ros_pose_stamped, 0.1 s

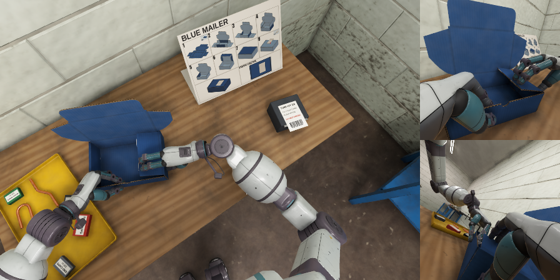R 561 -71 81, 19 69 -70, 19 67 72, 91, tips 21 0 154, 30 111 155, 6 112 154. L 564 81 57, -9 -58 -81, -95 31 -11, 0, tips 21 -46 153, 29 -64 155, 5 -63 154. Base. Camera 286 -161 978, 30 -13 -94, -41 -91 0
right_pose: {position: {x: 0.5609, y: -0.0709, z: 0.0808}, orientation: {x: 0.125, y: 0.912, z: 0.386, w: 0.054}}
right_gripper: {position: 0.0914}
right_thumb: {thumb_x: 0.0210, thumb_y: -0.0004, thumb_z: 0.1540}
right_index: {index_x: 0.0297, index_y: 0.1107, index_z: 0.1550}
right_middle: {middle_x: 0.0060, middle_y: 0.1121, middle_z: 0.1544}
left_pose: {position: {x: 0.5638, y: 0.0813, z: 0.0572}, orientation: {x: 0.546, y: -0.780, z: 0.220, w: 0.213}}
left_gripper: {position: 0.0000}
left_thumb: {thumb_x: 0.0211, thumb_y: -0.0464, thumb_z: 0.1526}
left_index: {index_x: 0.0289, index_y: -0.0638, index_z: 0.1546}
left_middle: {middle_x: 0.0048, middle_y: -0.0626, middle_z: 0.1536}
base: {forward: 0.0000, left: 0.0000, turn_left: 0.000}

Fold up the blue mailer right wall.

right_pose: {position: {x: 0.5615, y: -0.0698, z: 0.0791}, orientation: {x: 0.125, y: 0.912, z: 0.387, w: 0.053}}
right_gripper: {position: 0.0881}
right_thumb: {thumb_x: 0.0210, thumb_y: 0.0029, thumb_z: 0.1540}
right_index: {index_x: 0.0297, index_y: 0.1093, index_z: 0.1550}
right_middle: {middle_x: 0.0060, middle_y: 0.1110, middle_z: 0.1544}
left_pose: {position: {x: 0.5626, y: 0.0802, z: 0.0520}, orientation: {x: 0.546, y: -0.780, z: 0.218, w: 0.214}}
left_thumb: {thumb_x: 0.0206, thumb_y: -0.0735, thumb_z: 0.1416}
left_index: {index_x: 0.0286, index_y: -0.0435, index_z: 0.1449}
left_middle: {middle_x: 0.0063, middle_y: -0.0544, middle_z: 0.1494}
